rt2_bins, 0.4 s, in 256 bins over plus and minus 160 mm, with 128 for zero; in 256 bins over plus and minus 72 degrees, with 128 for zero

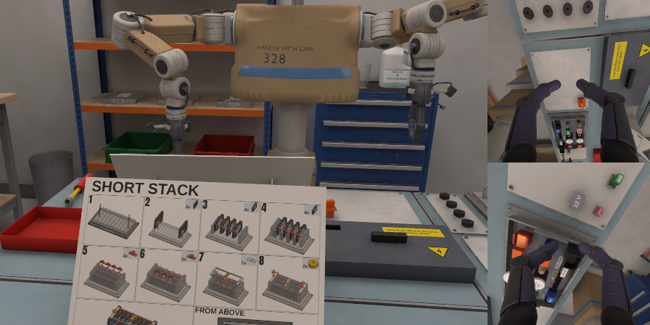R 303 -336 95, -1 0 -100, -93 -36 1, 31, tips 0 -24 146, 0 23 146. L 347 331 226, 0 0 -100, 100 0 0, 24, tips 0 20 146, 0 -20 146. Base. Camera 1551 25 537, -94 -12 -32, -13 99 1

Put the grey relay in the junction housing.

0 135 80 109 129 128 98 191 128 128 128 128 128 128 128 127 128 128 128 128 206 128 128 128 128 128 128 128 128 128
